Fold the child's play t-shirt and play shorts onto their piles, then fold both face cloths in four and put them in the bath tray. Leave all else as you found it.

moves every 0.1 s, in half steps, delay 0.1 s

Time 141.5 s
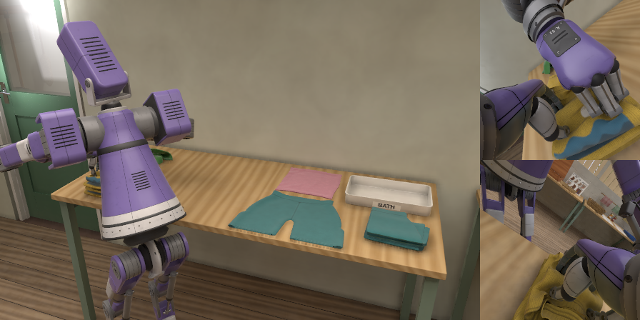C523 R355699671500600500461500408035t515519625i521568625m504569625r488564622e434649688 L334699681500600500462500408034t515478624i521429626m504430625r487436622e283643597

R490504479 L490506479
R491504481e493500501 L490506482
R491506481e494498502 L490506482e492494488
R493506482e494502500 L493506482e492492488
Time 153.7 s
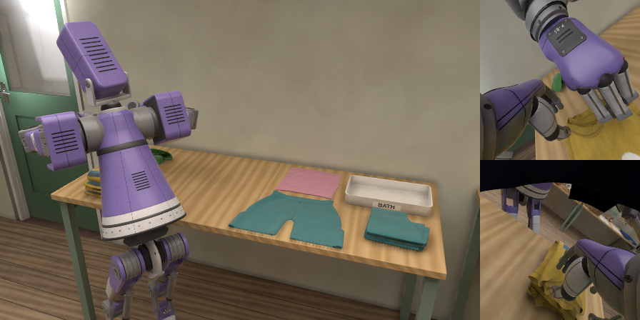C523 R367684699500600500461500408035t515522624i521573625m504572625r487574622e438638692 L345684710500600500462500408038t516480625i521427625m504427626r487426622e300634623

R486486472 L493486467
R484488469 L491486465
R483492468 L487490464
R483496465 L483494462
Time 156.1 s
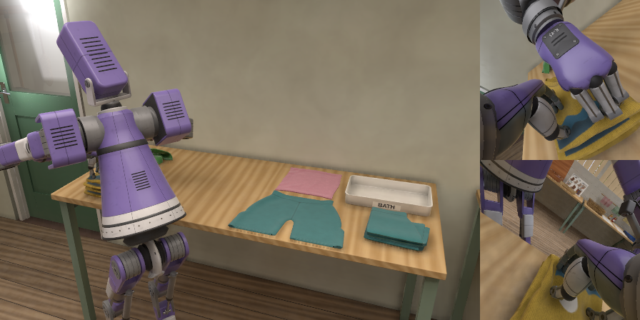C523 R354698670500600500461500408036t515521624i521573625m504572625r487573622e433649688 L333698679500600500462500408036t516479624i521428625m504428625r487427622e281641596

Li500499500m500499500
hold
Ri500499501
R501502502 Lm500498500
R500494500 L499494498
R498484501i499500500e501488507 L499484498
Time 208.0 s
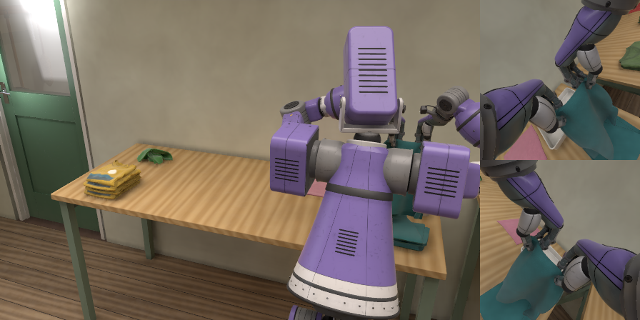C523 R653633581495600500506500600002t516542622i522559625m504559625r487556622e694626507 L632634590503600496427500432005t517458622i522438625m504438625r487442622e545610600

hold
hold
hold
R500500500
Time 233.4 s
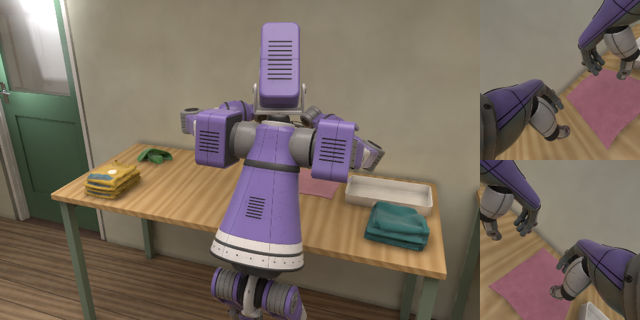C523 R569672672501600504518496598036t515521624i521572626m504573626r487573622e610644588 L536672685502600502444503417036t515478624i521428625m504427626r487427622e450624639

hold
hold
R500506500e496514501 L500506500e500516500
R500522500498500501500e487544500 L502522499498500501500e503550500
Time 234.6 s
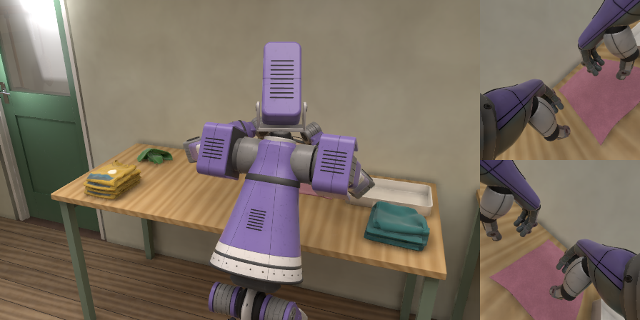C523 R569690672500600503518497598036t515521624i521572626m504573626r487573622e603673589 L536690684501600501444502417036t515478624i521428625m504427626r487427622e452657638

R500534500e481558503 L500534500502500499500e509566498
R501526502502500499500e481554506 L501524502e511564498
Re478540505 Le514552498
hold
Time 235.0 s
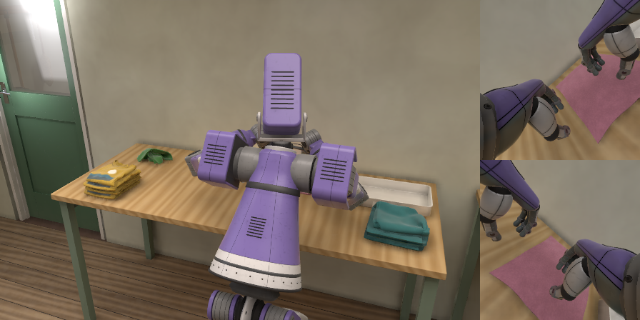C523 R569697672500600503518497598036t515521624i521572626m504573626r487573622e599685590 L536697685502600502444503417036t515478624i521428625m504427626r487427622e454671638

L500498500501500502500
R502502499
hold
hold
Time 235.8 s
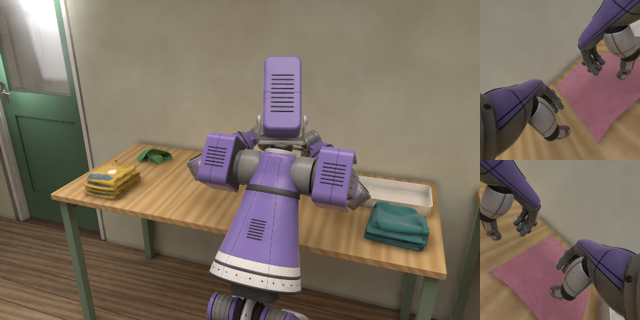C523 R569697672501600504518496598036t515521624i521572626m504573626r487573622e602684590 L536697685502600503444503417036t515478624i521428625m504427626r487427622e455674638

R500500500e549440505
Re544440505
Re538434504
Re532432504
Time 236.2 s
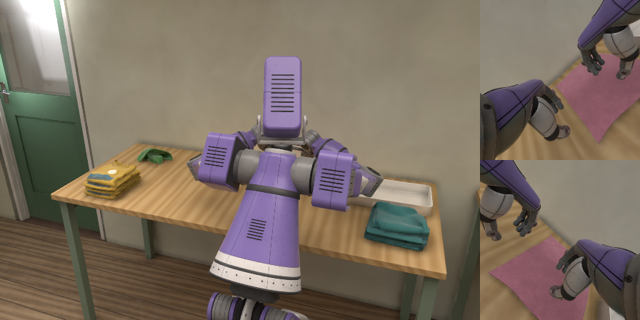C523 R569697672501600504518496598036t515521624i521572626m504573626r487573622e613671592 L536697685502600502444503417036t515478624i521428625m504427626r487427622e455674638

Re525434505
hold
R502500499
hold
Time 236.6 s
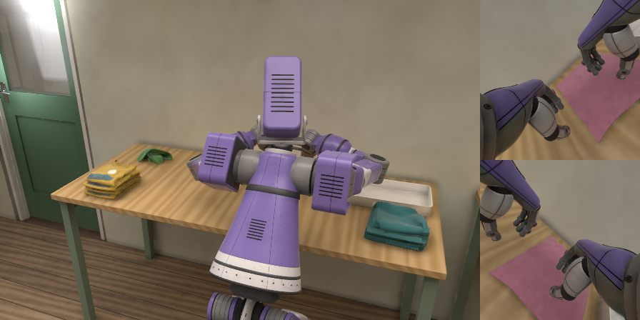C523 R569697672501600504518496598036t515521624i521572626m504573626r487573622e618659592 L536697685502600502444503417036t515478624i521428625m504427626r487427622e455674638

hold
hold
R515500490500504500500 L509502492500498500500
R530502477500508500500m500499500 L518504484500494500500i500501500m500501500r500501500
R539504469500510500500 L524506479500492500500
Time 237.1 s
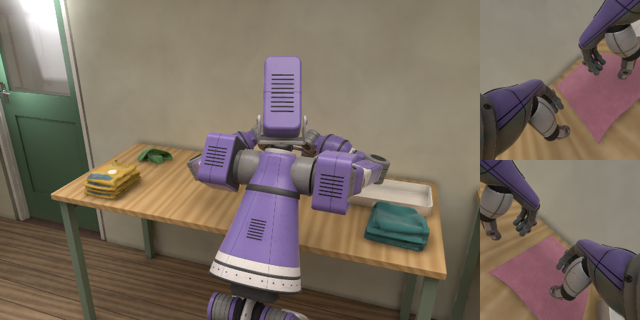C523 R570697671501600504519496598036t515521624i521572626m504573626r487573622e619659591 L537697684502600502445503417036t515478624i521428625m504427626r487427622e455674638

R545506466499510498500e532496470 L524510479500492500500t500499500i500501500
R547508465499510498500t500501500 L524514479500492500500
R545510466500510500500i500499500r500499500 L526516481500492500500
R545514466500510500500 L524518479500492500500
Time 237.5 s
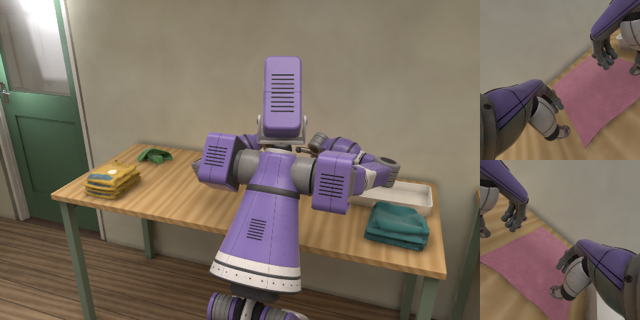C523 R580698664501600504526496596036t515521624i521572626m504572626r487573622e626659584 L542699680502600503450503414034t515478624i521429625m504428625r487428622e460677638

R542518469500510500500 L520522480500492500500
R533522474498508501500 L517524486500494500500
R527522482497506500500 L512524490500496500500
R518524487499504498500 L508526493
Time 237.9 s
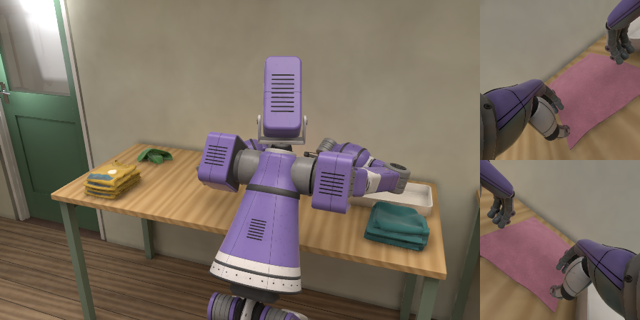C523 R589701657501600504533496594034t515522624i521571626m504572626r487572622e632662576 L547703676502600503455503411034t515478624i521429625m504428625r487428622e464680637

R511526491 L503528497
R505528496 L501528502
R501530502e499508496 L500526503
R501534502e497506500 L498526501
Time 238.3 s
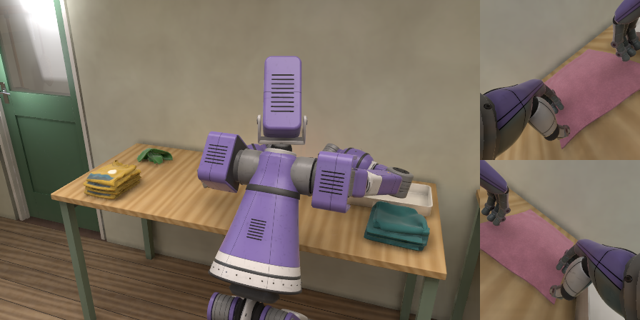C523 R592707655502600503535496594034t515522624i521571626m504572626r487572622e633664573 L548709675502600503456503410034t515478624i521429625m504428625r487428622e465683636

R500530500 L500520500
R500518500 L500512500
hold
hold
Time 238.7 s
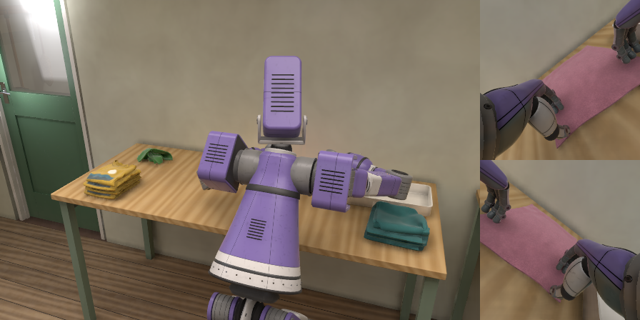C523 R592713656502600503535496594034t515522624i521571626m504572626r487572622e632666573 L548714675502600503456503410034t515478624i521429625m504428625r487428622e464684635

hold
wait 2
R500500497 L500500497
hold
L502500499
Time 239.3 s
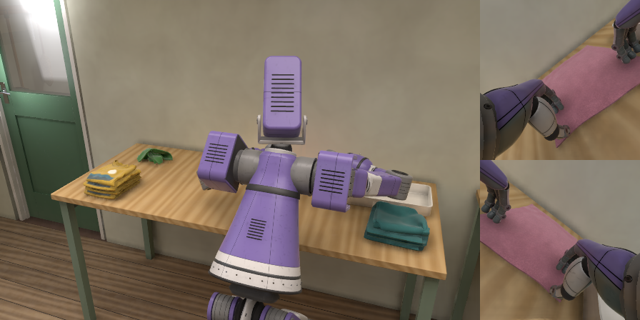C523 R592713655502600503535496594034t515522624i521571626m504572626r487572622e633666573 L548714675502600503456503410034t515478624i521429625m504428625r487428622e464684635

hold
hold
R501508502 L500506506
R503516503 L499514508
R501516502 L500516506
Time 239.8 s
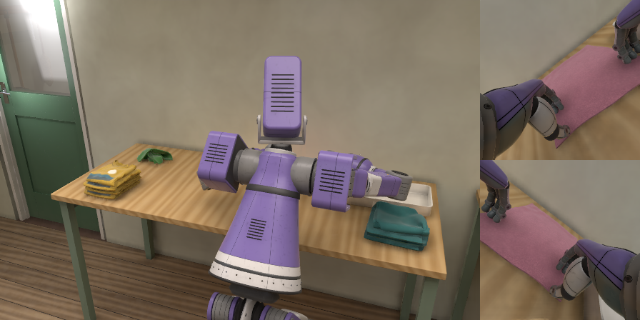C523 R592714655502600503535496594034t515522624i521571626m504572626r487572622e632666573 L548715676502600503456503410034t515478624i521429625m504428625r487428622e464684634

R501514502 L498514501
R500512500 L500512500
R500510500 L500512500
hold
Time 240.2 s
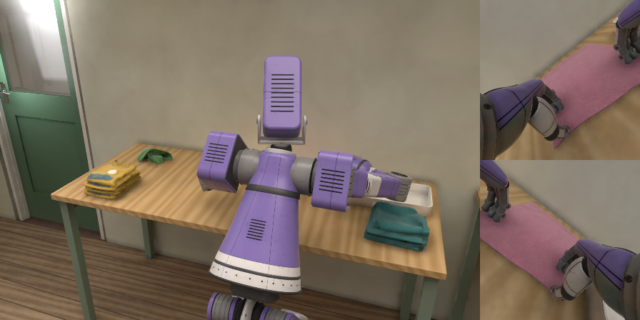C523 R592716656502600503535496594034t515522624i521571626m504572626r487572622e632667573 L548716676502600503456504410034t515478624i521429625m504428625r487428622e464685634

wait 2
R501510502t500502500i500498500m500499500r500496500 L500512503m500501500r500504500
R501512504t501510498i500494499m500497499r500493500 L501512504t500493499i500504499m500503499r500506500
R502512506t501517496i500490497m500495498 L501512504t501486497i500508498m500504498
R502512506t502519495i500490497m500494498 L501512507t501481496i500510498m500505499
R502510506i500492498r500498500 L504510507m500504499r500502500
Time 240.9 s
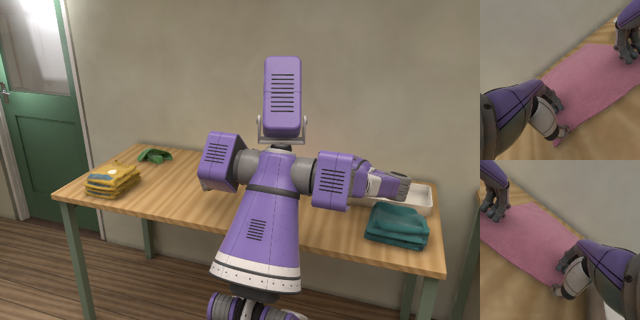C523 R592716656502600503535496594023t515529623i521566625m504569624r487566622e632667573 L548716676502600503456503410027t515474623i521432624m504431624r487433622e465685634

R503506503t501507498i500495499m500497500r500498500 L502508506t501491498i500506499m500504500r500503500
R501504502i500496500m500498501r500497500 L503506503t501495499i500505499m500503500r500504500
R503504503t500503500i500496500m500497501 L503506503t500495499i500505499m500503500
R503506503t500504499i500495499m500497500r500497500 L501508504m500503500r500503500
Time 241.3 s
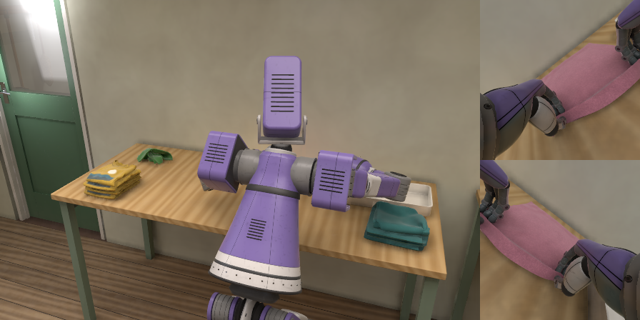C523 R593717657502600504535496594006t517541620i521560623m504564623r487563622e631668573 L549717678502600503456504411007t516460621i521440623m504437623r487436622e465685634

R503506503t500506499i500495499m500497500r500497500 L501508504t500494498i500504499m500503500r500503500
R501506504i500495499m500497500r500497500 L501508504m500503500
R502506506 L501508504t500493498i500504500r500502500
Rt500507498i499494499m500497500r500498500 L501508504m500502500
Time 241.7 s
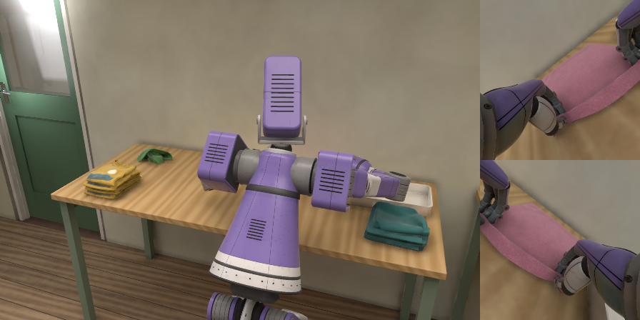C523 R593716658502600504535496594004t517541621i521558624m504561624r487559622e631668574 L549717679502600503456504411004t517460621i521442623m504439623r487440622e466685634

R503506503t500508497i499493498m500497499r500498500 L501508504t499493498i500505499m500502500r500501500
Rr500498500 Lt499492498m500503500r500502500
Rt500509497i500493498m500497499r500498500 Li499505499
Lt499491497
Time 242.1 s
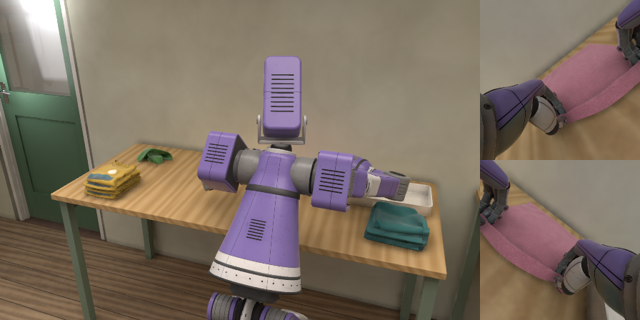C523 R593716659502600504535496594002t516541621i520557624m504558623r488557622e631667574 L549717679502600503456504411002t518460621i521443623m504442623r487442622e466685635

L500508500t499491497i500506499m500503500r500502500
Rt500510497i500492498m500498500r500499500 Lt499490497i500507498
hold
Rm500497499r500499500 Lt499489496i500507498m500503499r500502500
Rt500511496i499491497r500498500 Li500508498m500504499
Rt500512496
Lt499488496
Rm501497500 Li500508497r500501500
Rr500499500 Li500509497m500504499
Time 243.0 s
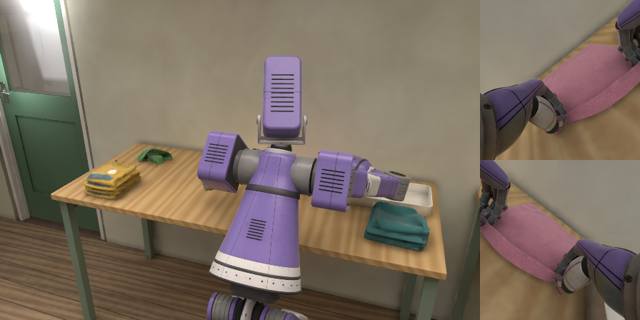C523 R593716659502600504535496594001t516541622i520557625m504556624r488553622e631667574 L550716679502600503456504411001t518460623i521443625m504443624r487446622e466685635

R497502497500502500500i500490496 L496502498t499487495r500501500
R495494494502502499500t501513495m500497499 L492492494500500500500i499509497r500501500
R492486491504500499500 L489484491504500499500r500501500
R491478487506500498500 L487478488506500498500i499510497m500503499r500501500
R487476485506500498500 L485476486506500498500t500487495
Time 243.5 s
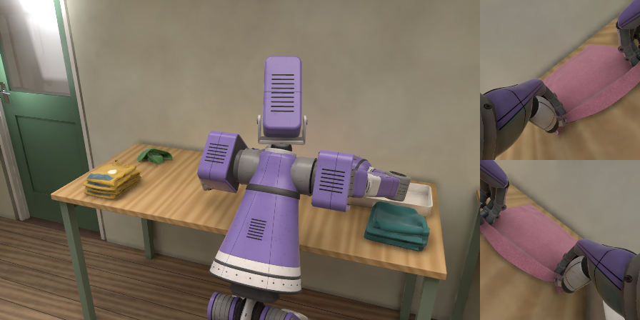C523 R592715658503600505535494593000t517541622i521557625m504556624r488553622e632667574 L548715678503600505456505411000t517459623i521443625m504445624r487447622e464685634

R484478485506500498500 L484480485506500498500r500501500
R480480483509500498500 L480482480507500496500t500486495i499511496m501504499
R478482477509500498500e505496496 L475482477509500495500r500501500
R474484473507500496500 L472484474509500495500e461492489
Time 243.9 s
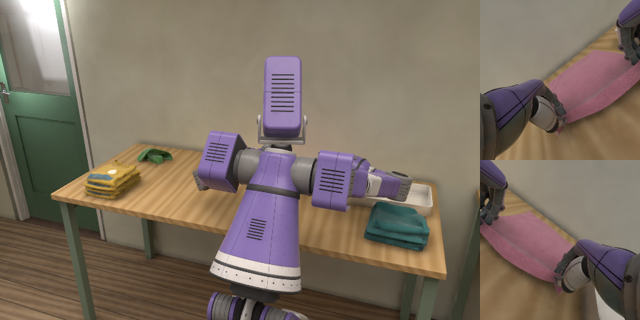C523 R589710654504599511535488593000t517542622i521557625m504556624r488553622e632667572 L544710675505599510456511411000t517459623i521443625m504445624r487448622e459684633

R472486471509500495500 L472484471509500495500t500486494r500501500
R471488472509500498500 L472486471507500496500
R472490471506500498500 L472488471506500498500
R472490471506500498500 L474490473506500498500
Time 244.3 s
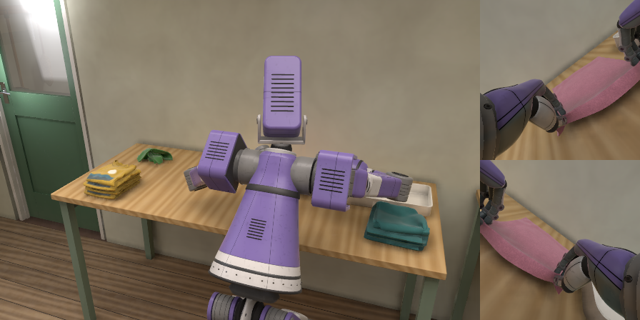C523 R583706649507598518535481592000t517542622i521557625m504556624r488553622e633667572 L538706669509598517456519412000t517459623i520443626m504445625r487449622e450683630

R474490473506500498500 L475490474
R475490474m500496498 L475490474503500497500
R476492476503500497500i499489496 L476492476503500497500
R479494479 L478492477
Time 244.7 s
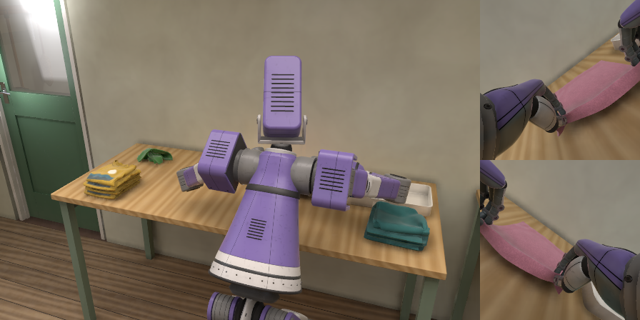C523 R577704643508597522534477591000t517542622i521557625m504556624r488552622e631669572 L533704663511597521457523413000t517459623i520443626m504445625r487449622e444682627

R483494480502500499500r500499500e497500508 L482494479503500500500
R484494482e498498507 L486496481
R487494485 L488498484
R492498491500500500500
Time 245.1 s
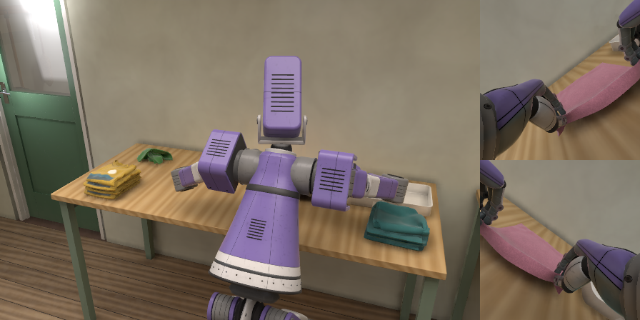C523 R573702638509597524534474590000t516542622i521557625m504556624r488552622e630670574 L529702658511597523457525413000t517459623i520443626m504445625r487449622e439681624

L499500498
hold
hold
R499492496497500500500 L500492497497500500500
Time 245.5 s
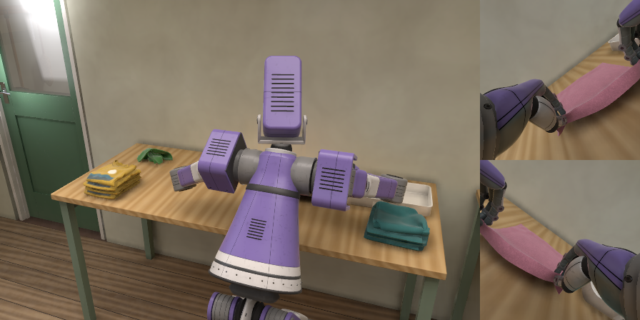C523 R572702637509597524534474590000t516542622i521557625m504556624r488552622e630670574 L528702657511597523457525413000t517459623i520443626m504445625r487449622e438680624

R499484490494500502500 L500484494494500502500
R501480492493500504500 L500480494493500504500
R503480495493500504500 L503480497493500504500
R502484499491500502500 L503484500491500505500
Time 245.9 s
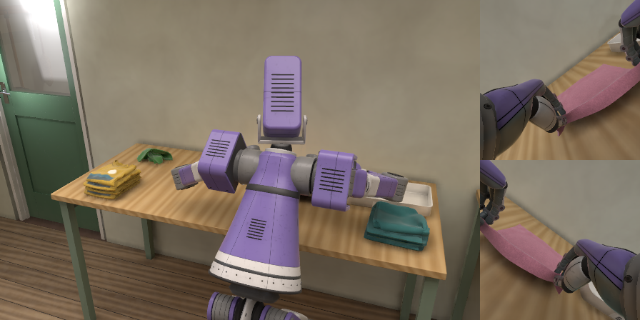C523 R572699635508598520535479591000t516542622i521557625m504556624r488552622e630669575 L528699656510598519457521412000t517459623i520443626m504445625r487449622e439679626

R504486502490500503500 L504488502490500506500
R506488510488500505500 L508490509490500506500e518492521
R509492516488500505500 L509492516488500505500e520490520
R512492526488500505500 L512494526488500505500m500504498e525492520
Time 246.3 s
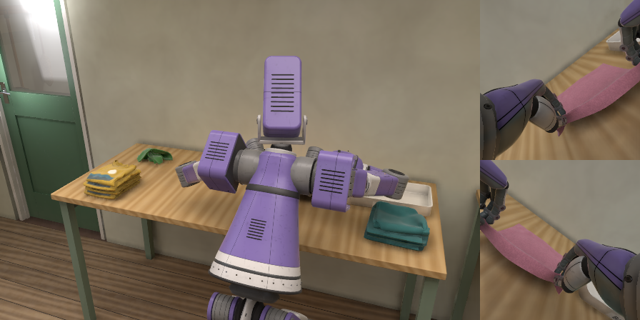C523 R573696636505599512535487593000t516542622i521557625m504556624r488552622e630666576 L529696657506599511456512411000t517459623i520443625m504446625r487449622e444678630

R516492534488500505500 L517494532488500505500
R518496540485500505500e499482511 L520494541487500506500
R521498543487500506500e496484511 L519496544487500506500
R520500541487500506500e495486512 L518498542488500508500
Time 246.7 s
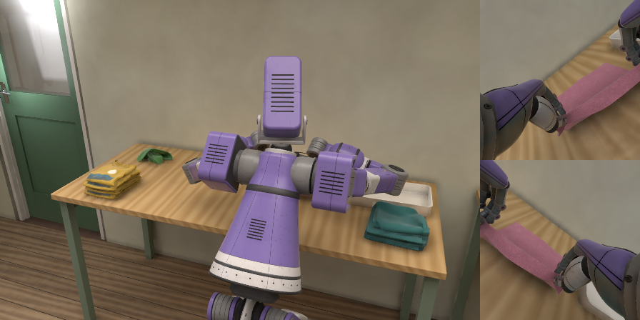C523 R577695643501600502535498593000t516541622i521557625m504555624r488552622e630663578 L533695664501600501456501410000t517459623i520443625m504446625r487449622e450676634

R520500538485500505500 L518500540488500508500
R520504538485500505500 L520504538487500506500
R518510540487500506500 L520510538487500506500
R518514540487500506500 L519512537487500506500t500485494
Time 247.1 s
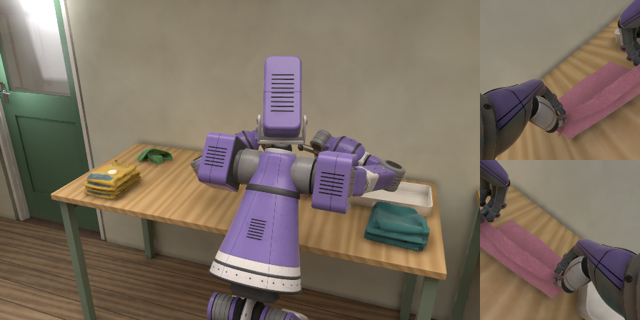C523 R581696652497599490535510593000t516541622i521557625m504555624r488552622e628661581 L537696673496599491456490411000t517460623i520443625m504446624r487449622e459674639

R517516538488500505500 L517514535487500506500i500511496
R517516535488500505500 L514518535488500508500
R515516532488500505500 L515518532490500506500
R514518528490500503500 L514520528491500505500
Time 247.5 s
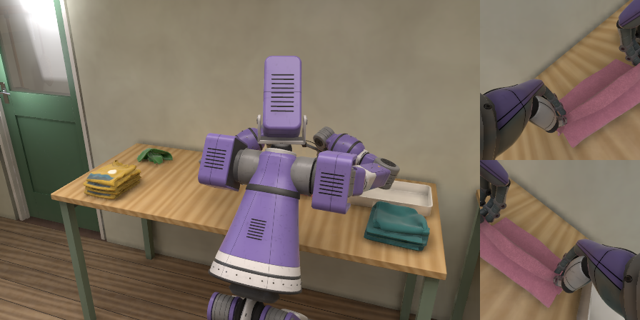C523 R584699659493598480535521591000t516541623i521557625m504555624r488552622e624661586 L540699680490598480456478413000t517460623i521444625m504446624r487449622e467673642

R510522523491500502500 L511522525493500504500
R508524522493500504500 L511524522493500504500
R509526519493500504500 L510524521493500504500
R507526518494500502500 L509524519494500502500
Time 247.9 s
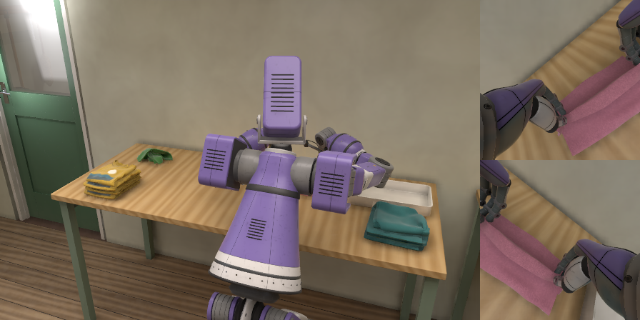C523 R586704664490596473534529590000t516541623i521557625m504555624r488552622e620661589 L542704685487596473457471415000t517460623i521444625m504446624r487449622e474672643

R507524515494500502500 L506524516495498504500
R506520513494500502500 L506522510495500504500
R505518512496500501500 L505520509496500501500
R504512507
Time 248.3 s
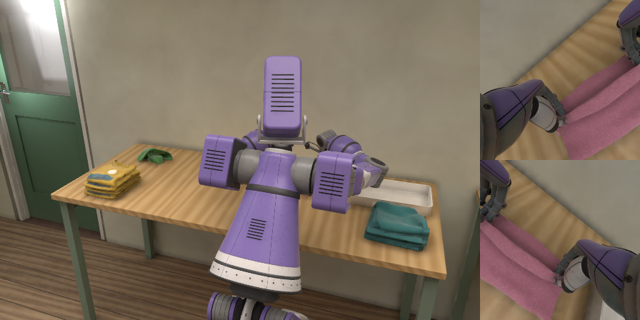C523 R588709668488594468533534588000t516541623i521557625m504555624r488552622e617662592 L544709688485594469458466416000t517460623i521444625m504446624r487449622e479672643

hold
L500500500
hold
R500500500502500499500m500497499 L500502500503500500500t500485494
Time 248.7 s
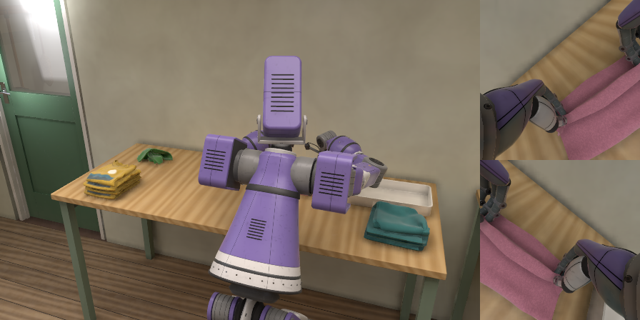C523 R588710668488594468533534588000t516541623i521557625m504555624r488552622e616662593 L544710689485594469458465416000t517460623i521444625m504446624r487449622e479672643

R500506500512500495500t500508497i500493498m500499500r500502500 L498508501513500494500t500490496i499507497m500501499r500498500
R500514500523500490500t499499500i500499499m500503501r500506500e525512473 L498514501522500489500t499499499i500502499m500498500r500494500
R501516502528500489500t499488501i500508500m500511501r500514500 L501516502525500486500t498510501i500492500m500490501r500488500
R505514506526500491500t499493502i500503500m500505501r500507500 L505514506525500486500t498506501i500497500m500495501r500493500
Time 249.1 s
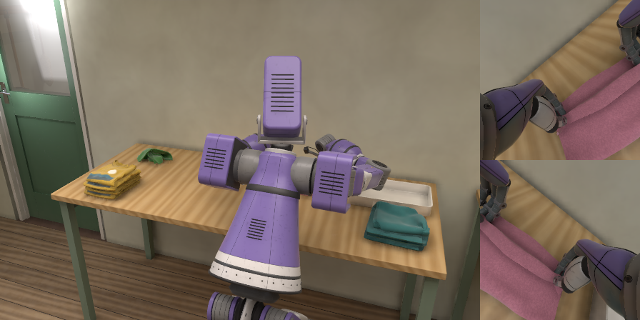C523 R588712669493598479534522591003t516540623i521558625m504557625r488555621e619664590 L544712689490597480457478413002t517460623i521443625m504445624r487446622e475675642

R506510510523500493500t499488502i500508501m500507501r500509500 L506510510522500489500t498512501i500492500m500491500r500491500
R506504513520500493500t500489500i500510500m500509500r500510500 L506504516519500491500t499512501i500490500m500490500r500489500
R511500525516500494500t500491500i500509500 L509500526515500493500i500490500m500490500r500489500
R514500538510500497500 L514500538510500494500t500506500
